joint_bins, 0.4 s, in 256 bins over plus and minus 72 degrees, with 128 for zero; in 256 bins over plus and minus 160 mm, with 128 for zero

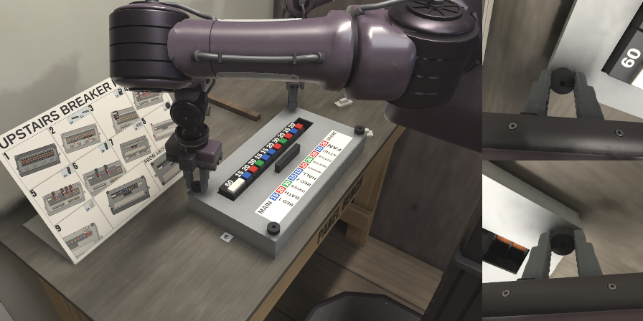R joints 68 45 -90 90 -75 -15 98, 472 -219 908, -1 0 -100, 58 -82 -1, 24. L joints 93 36 -126 95 -56 -1 -104, 472 195 908, 1 0 -100, -95 -31 -1, 24. Torso joints 852. Base. Camera -24 693 1572, 45 -61 -65, -81 -59 -1

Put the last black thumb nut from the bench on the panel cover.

126 129 131 128 127 126 197 84 131 126 123 129 132 130 61 84 128 128 128 128
